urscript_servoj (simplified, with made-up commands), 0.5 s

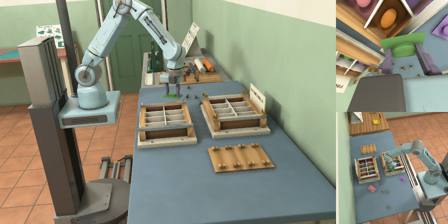R joints 10 31 -21 108 3 51 70, 496 -201 116, 0 1 -100, -84 54 1, 45. Torso joints 530. Base. Camera 404 -1569 603, 3 92 -39, 100 -6 -7
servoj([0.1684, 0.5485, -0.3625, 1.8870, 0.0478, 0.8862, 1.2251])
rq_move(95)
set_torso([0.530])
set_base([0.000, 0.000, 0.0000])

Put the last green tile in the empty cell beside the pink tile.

servoj([0.4748, 0.6510, -0.2395, 1.6513, -0.0842, 1.0115, 0.6368])
rq_move(128)
